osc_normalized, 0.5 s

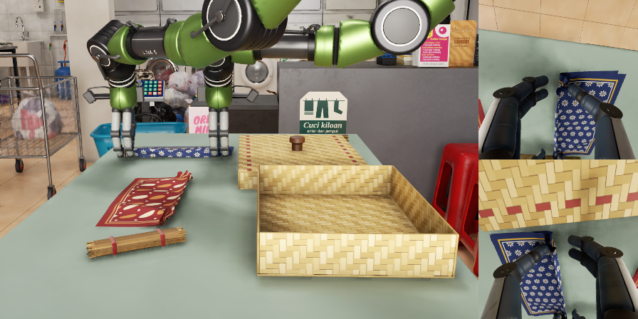R 605 100 827, -1 -1 -100, -73 68 0, 30, tips 0 -24 146, 12 23 147, -12 23 146. L 744 251 826, 0 0 -100, 73 -68 0, 30, tips 0 24 146, 12 -23 147, -12 -23 147. Base. Camera -251 813 1088, 72 -65 -25, -67 -74 -1

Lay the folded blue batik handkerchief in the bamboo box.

[0.001, 0.000, -0.018, 0.000, 0.000, 0.000, 0.62, 0.000, 0.028, 0.000, 0.000, -0.023, 0.001, 0.000, -0.026, 0.000, -0.002, 0.000, -0.017, 0.000, 0.000, 0.000, 0.63, 0.000, -0.032, 0.000, 0.000, 0.026, 0.000, 0.000, 0.023, 0.001, 0.000, 0.000, 0.000]
